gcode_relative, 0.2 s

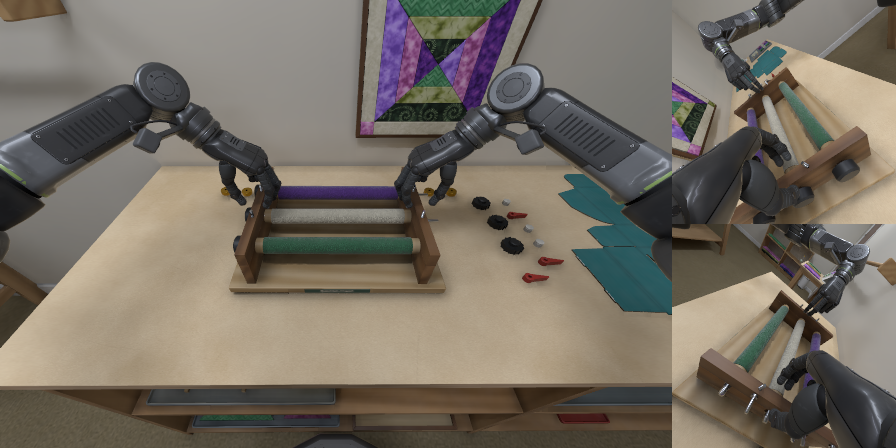R 557 -174 131, 0 0 -100, 1 100 0, 34, tips 15 22 125, 23 71 125, 7 71 125, -10 40 66, -22 39 59. L 556 165 132, 0 0 -100, 0 100 0, 34, tips 15 -22 124, 24 -72 125, 6 -71 125, -10 -41 66, -21 -39 60. Base. Head 0 36. Camera 154 0 462, 71 0 -70, 0 -100 0

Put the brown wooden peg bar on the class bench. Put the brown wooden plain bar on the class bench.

T1 G91 G1 X-0.1 Y0.3 Z-16.5 A0.0 B0.0 C0.0 S16.7
T1 M100 (thumb) -0.1 9.2 0.0
T1 M100 (index) 0.0 -8.8 0.0
T1 M100 (middle) 0.0 -8.8 0.0
T2 G91 G1 X0.3 Y0.3 Z-16.4 A0.0 B0.0 C0.0 S17.5
T2 M100 (thumb) 0.1 -8.7 0.0
T2 M100 (index) 0.0 8.8 0.0
T2 M100 (middle) 0.0 8.8 0.0
